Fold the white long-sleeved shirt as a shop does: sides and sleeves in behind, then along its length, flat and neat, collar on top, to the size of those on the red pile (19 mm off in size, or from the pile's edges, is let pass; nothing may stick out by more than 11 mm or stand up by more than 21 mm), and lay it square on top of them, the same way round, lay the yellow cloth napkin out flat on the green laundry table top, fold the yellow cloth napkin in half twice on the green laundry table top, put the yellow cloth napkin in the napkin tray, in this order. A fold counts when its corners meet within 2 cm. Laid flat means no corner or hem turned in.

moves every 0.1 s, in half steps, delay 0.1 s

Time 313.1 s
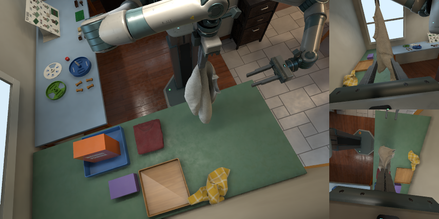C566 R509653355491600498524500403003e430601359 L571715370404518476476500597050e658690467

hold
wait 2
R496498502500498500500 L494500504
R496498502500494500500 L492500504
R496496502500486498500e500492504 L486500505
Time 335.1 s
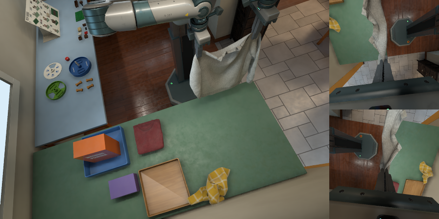C566 R508683392500600500529500404003e426603378 L573684411501600499471501596003e649626448

R440512540 L452510544
R444510540e456504512 L452512542
R449508538 L454512540
R453506534 L457510536
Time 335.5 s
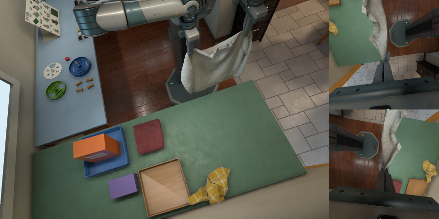C566 R498686399500600500528500404003e417604380 L565686418501600499471501596003e646624444

R463504527 L467508531
R473504521 L477506523
hold
R494500508 L496500508
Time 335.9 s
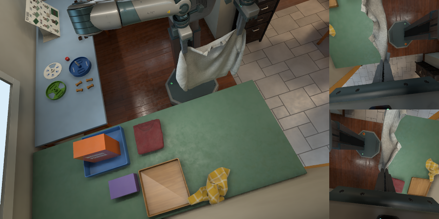C566 R492687403500600500528500404003e411605382 L560688423501600499471501596003e642622441

hold
hold
hold
hold
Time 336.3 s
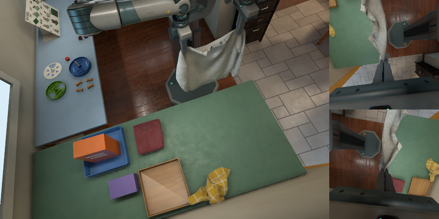C566 R492687403500600500529500404003e411605382 L560688423501600499471501596003e642622440

hold
hold
R502500502 L502498502
hold
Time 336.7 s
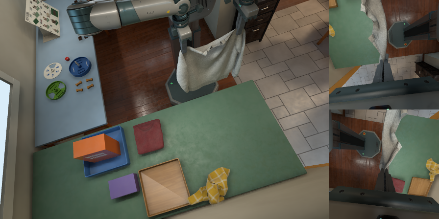C566 R492687403500600500529500404003e411605382 L559688423501600499471501596003e642622440

hold
hold
hold
hold
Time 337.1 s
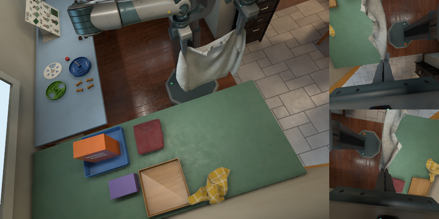C566 R492687403500600500529500404003e411605382 L560688423501600499471501596003e642622440

hold
hold
hold
R500504504 L500504504
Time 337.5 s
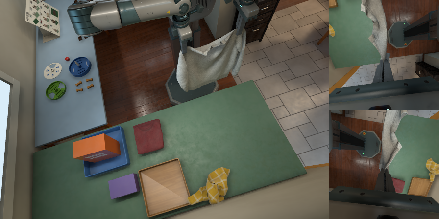C566 R492687403500600500529500404003e411605382 L560688423501600499471501596003e642622440

R500514504e502516500 L498514504e502514502
R500528504e502530500 L498528504e502528502
R498542502e500544500 L500542502e502544502
R498552502e500552496 L500552502e502554500
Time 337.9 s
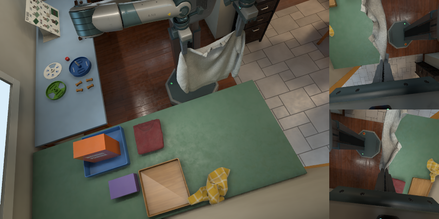C566 R492691404500600500529500404003e411607382 L560691423501600499471501596003e642624441

R498560502e502558494 L500560502e502560498
R500556502e502558496 L498556502e502558498
R500554502e502558496 L498554502e502558498
R500550502e502556498 L498552502e502556500
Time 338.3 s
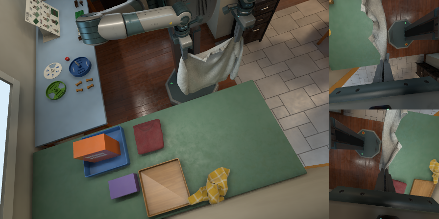C566 R492701403500600500529500404003e412616382 L560701423501600499471501596003e642633440

R500552504e500556498 L500552504e502558500
R500552504e500556498 L500552504e502558500
R498552502e500556498 L500552504e502558500
R498548502e500554498 L498548502e502554500
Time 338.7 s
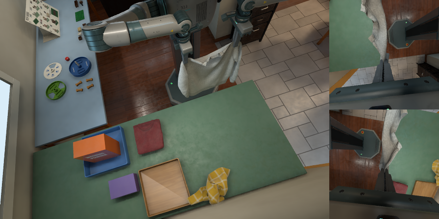C566 R492710403500600500529500404003e412625382 L560711423501600499471501596003e642643440

R498548502e500554498 L498548502e500554500
R500548502e500554498 L498548502e500554500
R500550502e500554498 L500550502e502554500
R500548502e500552498 L500548502e502554500
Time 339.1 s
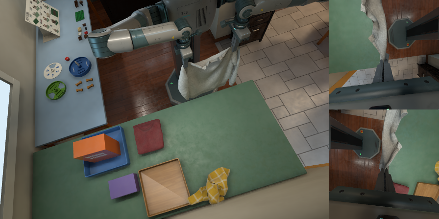C566 R492719403500600500529500404003e412634382 L560720423501600499471501596003e642652440

R500546502e500552498 L500546502e502552500
R500546504e500552498 L500546502e502552500
R498548502e500552498 L498548502e502552500
R498546502e500550500 L498546502e502552500
